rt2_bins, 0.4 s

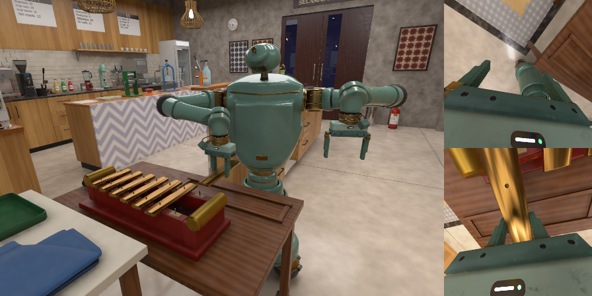R 507 -143 163, -1 0 -100, -35 -94 0, 46. L 468 299 242, -1 -1 -100, 0 -100 1, 110. Base. Camera 1352 42 555, -93 -20 -32, -20 98 -3

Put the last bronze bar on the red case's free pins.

0 186 87 128 128 128 129 173 128 128 128 128 128 128 0 128 128 128
